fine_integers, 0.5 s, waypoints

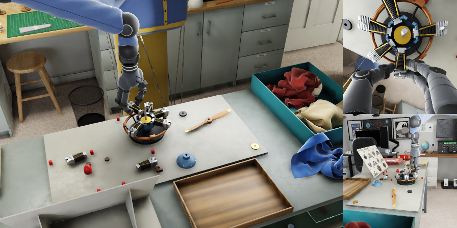R 621 -255 112, -3 -1 -100, 43 -90 0, 23, tips 0 -23 175, 15 22 178, -15 24 177. Base. Camera 1807 -509 1014, -74 26 -62, 35 94 -1
62128,-25482,11187,30598,6863,-503,2327,0,-2272,17541,1517,2241,17750,-1517,2369,17727,0,0,0

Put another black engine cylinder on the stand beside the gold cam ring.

62316,-25551,10587,30602,6854,-484,860,0,-70,16557,1517,350,17052,-1517,570,17094,6,5,6
